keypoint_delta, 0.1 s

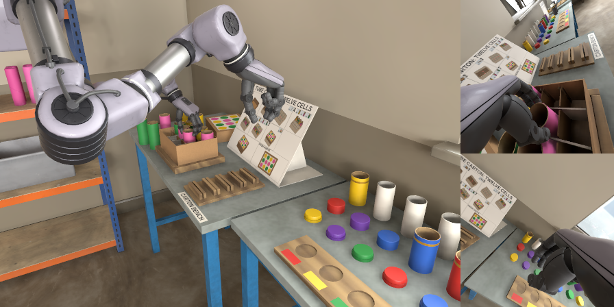R 62 241 759, 0 100 1, 89 -1 45, 21, tips 15 29 124, 22 65 125, 5 65 125, -11 40 66, -27 37 60. L -185 474 1316, 0 100 0, -89 0 45, 44, tips 15 -16 125, 23 -75 126, 5 -75 126, -12 -43 55, -28 -40 51. Base. Camera 1374, -2 40 92, 100 4 0

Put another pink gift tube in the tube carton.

R500500500504500502496500498t500500500i500500499m500500500r500500500l500501499 L500500501506500496493500503t500497500i500501500m500501500r500501501l500500500
